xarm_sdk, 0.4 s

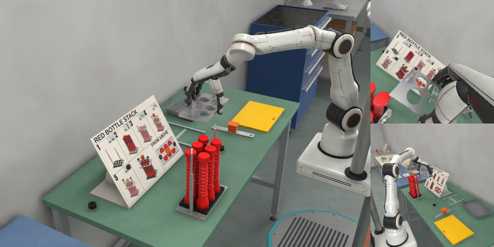R 496 461 309, 1 -1 -100, 100 9 1, 108, tips 21 4 177, 29 133 178, 5 133 178, -17 133 172, -39 131 153. Base. Camera -229 1718 1052, 47 -73 -49, -84 -54 0
arm.set_servo_cartesian([495.7, 461.5, 309.2, 179.4, 0.6, 95.0])
arm.set_gripper_position(673)
arm.move_thumb(21.1, 3.8, 177.4)
arm.move_index(29.4, 132.7, 178.3)
arm.move_middle(5.3, 133.3, 177.7)
arm.move_ring(-17.4, 133.1, 172.2)
arm.move_little(-39.1, 130.9, 153.1)
base.move(0.0, 0.0, 0.0)

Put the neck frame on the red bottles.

arm.set_servo_cartesian([445.0, 547.2, 319.8, 179.8, 0.5, 95.3])
arm.set_gripper_position(580)
arm.move_thumb(20.3, 33.9, 176.5)
arm.move_index(28.8, 116.6, 178.9)
arm.move_middle(5.6, 124.3, 177.1)
arm.move_ring(-17.0, 128.0, 172.5)
arm.move_little(-39.1, 131.6, 153.0)
base.move(-0.1, -0.1, 0.0)
